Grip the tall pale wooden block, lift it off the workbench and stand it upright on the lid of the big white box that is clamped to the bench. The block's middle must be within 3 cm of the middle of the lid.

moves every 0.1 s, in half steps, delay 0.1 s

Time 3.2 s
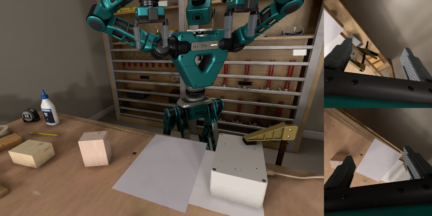C523 R488512430500600500594500533094e431482468 L570508433500600500594500533094e632476466

hold
R495504493
R485512484499502499500
R472524469499506499500
R458536454497508500500e486530498
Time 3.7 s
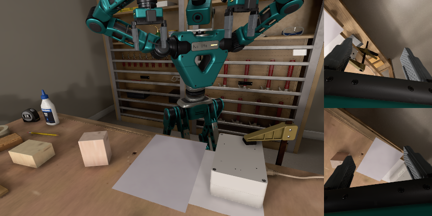C523 R486514427501600500595499532094e430484467 L570508433500600500594500533094e632476466

R448544444494508500500e486524509
R444546440494508500500e485530508
R441550437494508500500e490524505
R441552435494510500500e493518505
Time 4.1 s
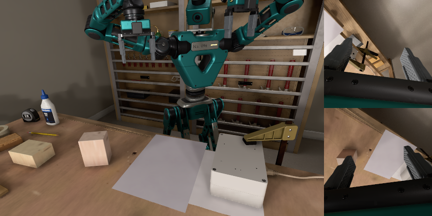C523 R475524415501600497597500526094e426491468 L570508433500600500594500533094e632476466

R441552435494510500500e493522496
R441554437494510500500e493526490
R441556437494508500500e494526489
R442556439494508500500
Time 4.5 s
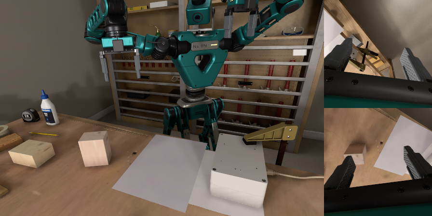C523 R461536401501600493598500518094e425496467 L570508433500600500594500533094e632476466

R444556440494510500500e496536480
R445558439494510500500
R446562440494508500500
R449566443494508500500
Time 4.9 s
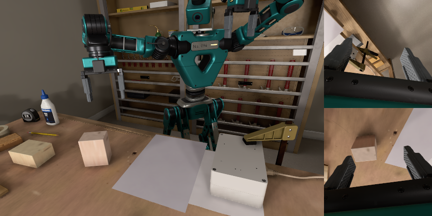C523 R449549387502599490599500512094e424504462 L570508433500600500594500533094e632476466

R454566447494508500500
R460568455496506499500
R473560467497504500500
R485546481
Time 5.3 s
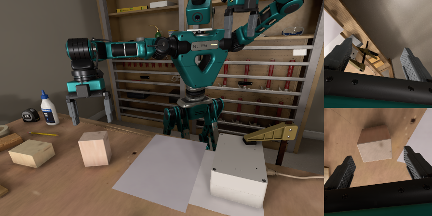C523 R440564377502599487600499507094e425514456 L570508433500600500594500533094e632476466

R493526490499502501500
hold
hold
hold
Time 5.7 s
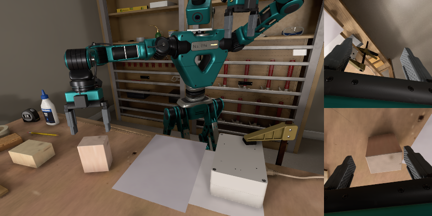C523 R438569375501599487600500506094e425519455 L570508433500600500594500533094e632476466

hold
R504500487
R507500471499502499500
R512502457500504500500
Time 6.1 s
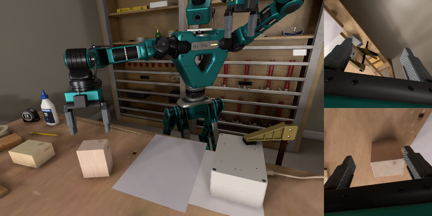C523 R439568373501599487600500506094e426521453 L570508433500600500594500533094e632476466

R516502450500504500500
R519500455500504500500
R513500468
R506500484
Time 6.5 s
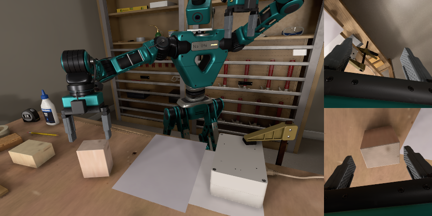C523 R442568363501599487600499503094e434534442 L570508433500600500594500533094e632476466

hold
hold
R501518499
R503538497
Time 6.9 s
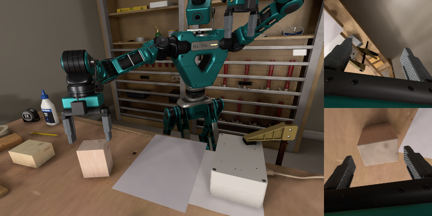C523 R443569362501599486600499503094e436535440 L570508433500600500594500533094e632476466

R504558496
R503566494
R501556496
R501538499
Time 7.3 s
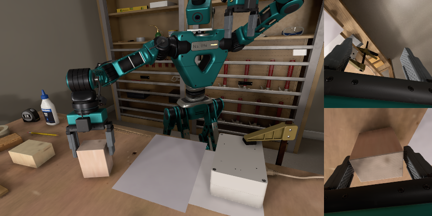C523 R443582361501599487600499503094e436538441 L570508433500600500594500533094e632476466

R501518499
hold
R500500500
R500500500500502500460
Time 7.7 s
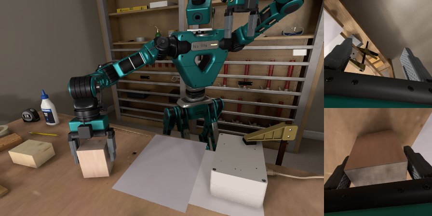C523 R444585361501599487600499503094e437539441 L570508433500600500594500533094e632476466

R500498500500502500460
R500500500500500500460
R500500500500500500460
R500500500500500500460
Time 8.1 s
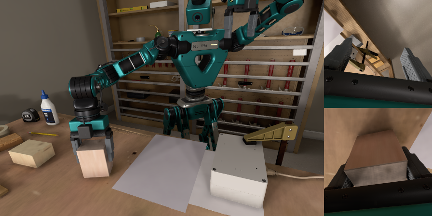C523 R444585361501599487600499502081e437539441 L570508433500600500594500533094e632476466

R500500500500500500490
R500500500500500500490
R500500500500500500490
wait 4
R500484500
R499464499
R499438499
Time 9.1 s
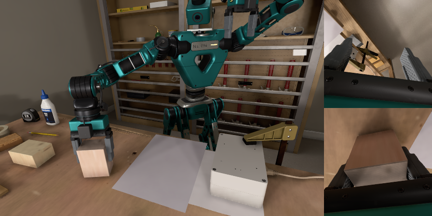C523 R444584361501599487600499502081e437539441 L570508433500600500594500533094e632476466

R503420500
R514414499
R523420499e506472481
R525444496e505472486
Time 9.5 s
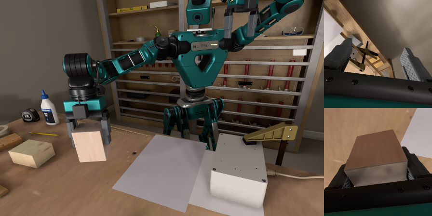C523 R445568361501599486600499502081e437535439 L570508433500600500594500533094e632476466

R522466496e504480490
R514486499
hold
R500498500
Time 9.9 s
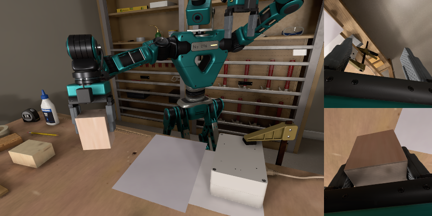C523 R449560360501599487600500502081e438530436 L570508433500600500594500533094e632476466

hold
R504498498
R517500496
R534500496500502500500
R558498493500504500500e515498484
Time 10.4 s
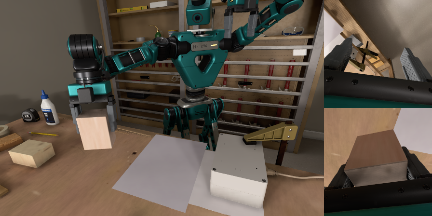C523 R451560360501599487600499502081e439531435 L570508433500600500594500533094e632476466

R580496489500506500500e523498475
R593496487500508500500e533500467
R599496487500508500500e538500464
R599496487500508500500e545500463
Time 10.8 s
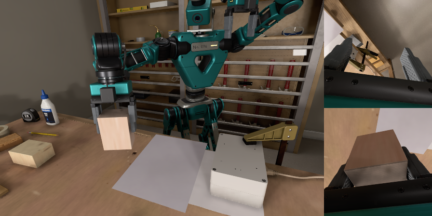C523 R467559358500599487600500497081e444531430 L570508433500600500594500533094e632477466

R599498487500508500500e547496464
R599498487499506499500e549494464
R599498487499506499500
R600498489500508500500
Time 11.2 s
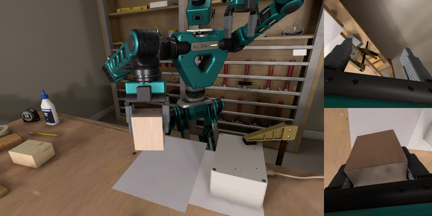C523 R489559355499599486600500491081e454530422 L570508433500600500594500533094e632476466

R599498490500508500500
R599496487500508500500
R598496484500508500500
R600496486499508499500
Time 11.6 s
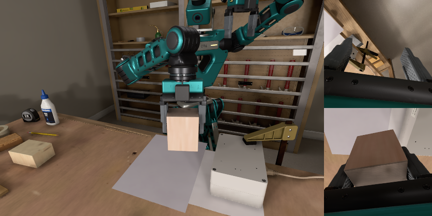C523 R511559352498599487599500485081e470530414 L570508433500600500594500533094e632476466

R600496489499508499500
R597502486499506499500
R591510486500506500500
R569520490500506500500
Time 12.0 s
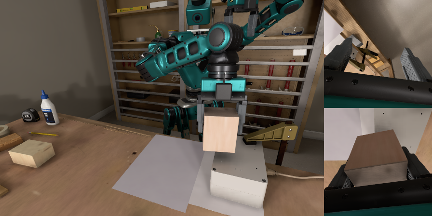C523 R533559349498599487598500479081e489527410 L570508433500600500594500533094e632476466

R544528494
R518528498
R506522500
R500512500
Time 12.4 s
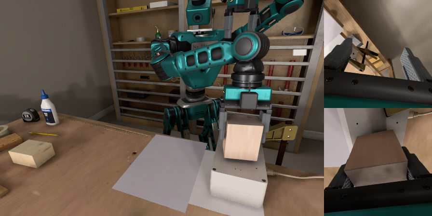C523 R544564347497599487597500477081e500526409 L570508433500600500594500533094e632476466

hold
hold
hold
R499502501500502500514
hold
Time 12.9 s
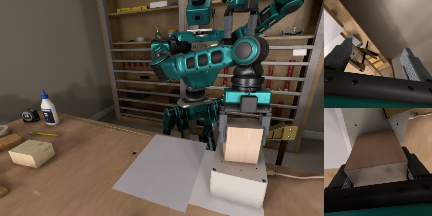C523 R544566347497599487597499477081e499527409 L570508433500600500594500533094e632476466

hold
hold
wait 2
R500492500
R500480500
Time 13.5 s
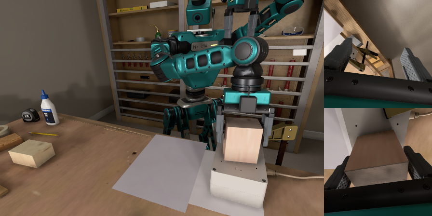C523 R544566347497599487597499476094e499527409 L570508433500600500594500533094e632476466

R500462503
R500442506
R503426511e508472500
R505418518e510466498
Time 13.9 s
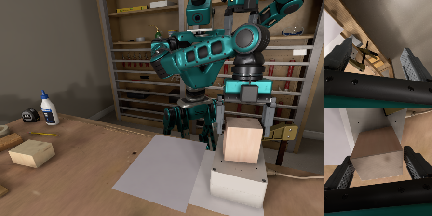C523 R544558348497599487597499476094e499523409 L570508433500600500594500533094e632476466

R505422524e500460500
R507428528e494454500
R507442528e492456500
R505460521e489466503
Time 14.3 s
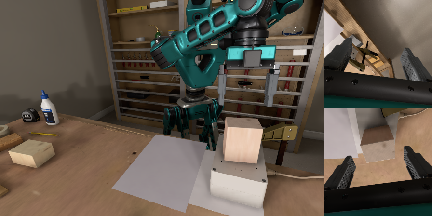C523 R545540353497599487597499476094e500515409 L570508433500600500594500533094e632476466

R503478511e493478502
R502492504
hold
hold
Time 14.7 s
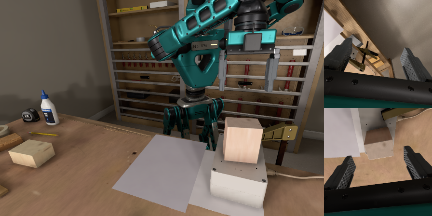C523 R546535356497599487597499476094e498510409 L570508433500600500594500533094e632476466

hold
hold
hold
hold
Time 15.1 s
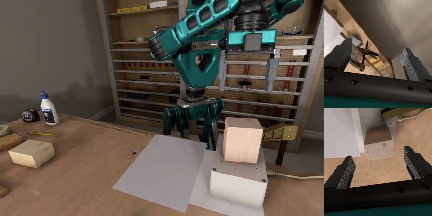C523 R546535356497599487597499476094e498510409 L570508433500600500594500533094e632476466

hold
hold
hold
hold
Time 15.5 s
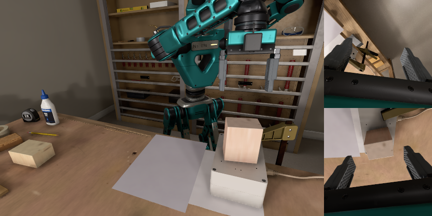C523 R546535356497599487597499476094e498510409 L570508433500600500594500533094e632476466

done
